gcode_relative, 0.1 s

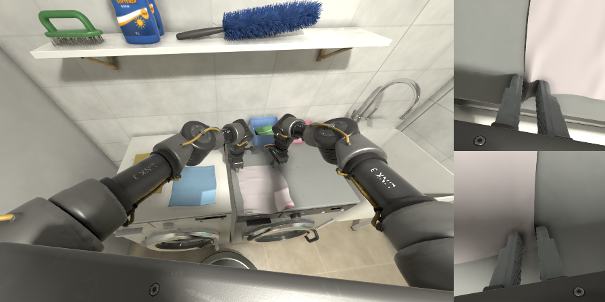R 633 -209 313, -5 1 -100, 92 39 -4, 17. L 586 -7 313, -3 -4 -100, -98 -19 4, 17. Base. Head 5 50. Camera 126 6 1007, 64 6 -76, 9 -100 0

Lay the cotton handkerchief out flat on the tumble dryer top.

T1 G91 G1 X-1.4 Y0.3 Z0.1 A0.0 B0.0 C0.0 S14.2
T2 G91 G1 X-0.6 Y0.1 Z0.9 A0.0 B0.4 C-0.1 S13.6
